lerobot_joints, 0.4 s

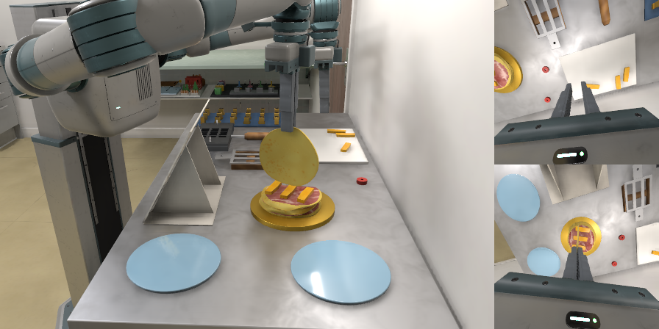R joints 105 24 -87 92 -76 98 -110, 611 -81 206, 0 0 -100, 0 100 0, 2. L joints 98 47 -85 109 -84 98 -102, 584 252 152, 6 2 -100, -26 97 0, 24. Torso joints 654. Camera 913 -831 478, -43 81 -41, 89 46 -2
{"right_j1.pos": 104.5, "right_j2.pos": 23.8, "right_j3.pos": -87.0, "right_j4.pos": 92.4, "right_j5.pos": -76.4, "right_j6.pos": 98.2, "right_j7.pos": -109.9, "right_grip.pos": 2, "left_j1.pos": 98.5, "left_j2.pos": 46.6, "left_j3.pos": -85.1, "left_j4.pos": 108.7, "left_j5.pos": -84.4, "left_j6.pos": 97.8, "left_j7.pos": -102.3, "left_grip.pos": 18, "t1.pos": 653.6}

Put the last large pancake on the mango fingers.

{"right_j1.pos": 104.1, "right_j2.pos": 16.1, "right_j3.pos": -87.2, "right_j4.pos": 88.1, "right_j5.pos": -76.8, "right_j6.pos": 96.9, "right_j7.pos": -106.8, "right_grip.pos": 3, "left_j1.pos": 98.5, "left_j2.pos": 46.6, "left_j3.pos": -85.1, "left_j4.pos": 108.7, "left_j5.pos": -84.4, "left_j6.pos": 97.8, "left_j7.pos": -102.4, "left_grip.pos": 18, "t1.pos": 653.2}
